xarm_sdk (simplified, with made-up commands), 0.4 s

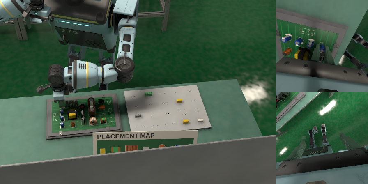R 269 -129 1149, 0 0 -100, 0 -100 0, 110. L 514 29 904, 0 0 -100, -94 -34 -1, 14. Base. Camera 1500 529 2267, -64 -8 -76, -19 98 6
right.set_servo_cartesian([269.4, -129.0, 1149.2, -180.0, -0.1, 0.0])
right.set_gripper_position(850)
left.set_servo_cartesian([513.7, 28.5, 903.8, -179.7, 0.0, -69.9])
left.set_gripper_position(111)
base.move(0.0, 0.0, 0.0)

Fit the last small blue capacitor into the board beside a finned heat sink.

right.set_servo_cartesian([269.5, -129.1, 1149.2, -180.0, -0.1, 0.0])
left.set_servo_cartesian([514.3, 28.8, 898.0, -179.7, 0.0, -69.8])
left.set_gripper_position(0)
base.move(-0.1, 0.2, 0.0)
